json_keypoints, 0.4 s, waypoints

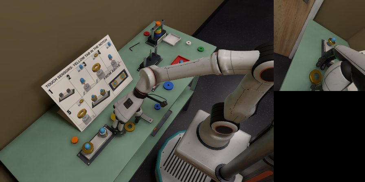R 423 236 878, 1 0 -100, 34 94 0, 62, tips 21 25 177, 34 108 178, 9 109 178, -14 57 94, -30 56 84. Camera 134 556 1749, 35 -47 -81, -82 -57 -2
{"arm": {"points": [422.4, 236.1, 998.3, 408.9, 197.2, 878.3, 437.1, 274.7, 878.4], "thumb": [21.2, 24.8, 176.8], "index": [33.6, 108.4, 177.8], "middle": [9.3, 108.6, 177.9], "ring": [-13.8, 57.3, 93.7], "little": [-29.9, 55.6, 84.4]}}

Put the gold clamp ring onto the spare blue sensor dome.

{"arm": {"points": [424.3, 235.1, 992.0, 409.4, 196.6, 872.0, 437.8, 274.2, 872.0], "thumb": [21.3, 24.5, 176.8], "index": [33.6, 108.5, 177.8], "ring": [-13.9, 57.3, 93.4], "little": [-30.2, 56.9, 83.2]}}
